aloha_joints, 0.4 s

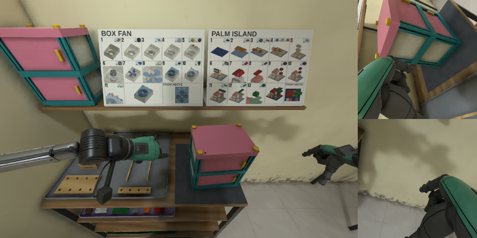R joints 83 124 -100 120 -107 38 -152, 301 -538 1001, 3 7 -100, 93 -37 0, 71, tips 15 -12 123, 15 104 124, 6 43 74, -10 40 66, -21 39 60. L joints 84 62 -96 135 57 -42 -11, 384 62 1027, 46 4 -89, -8 100 0, 71, tips 15 12 123, 15 -105 124, 6 -44 74, -10 -40 66, -21 -39 59. Torso joints 353. Base. Head -6 36. Camera 101 -9 1423, 78 -9 -61, -11 -99 0
[1.466, 1.078, -1.680, 2.354, 0.991, -0.735, -0.185, 0.74, 0.015, 0.012, 0.123, 0.015, -0.105, 0.124, 0.006, -0.044, 0.074, -0.010, -0.040, 0.066, -0.021, -0.039, 0.059, 1.454, 2.160, -1.738, 2.102, -1.871, 0.655, -2.657, 0.74, 0.015, -0.012, 0.123, 0.015, 0.104, 0.124, 0.006, 0.043, 0.074, -0.010, 0.040, 0.066, -0.021, 0.039, 0.060, 0.353, 0.000, 0.000, 0.000, -0.106, 0.628]

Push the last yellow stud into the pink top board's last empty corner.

done
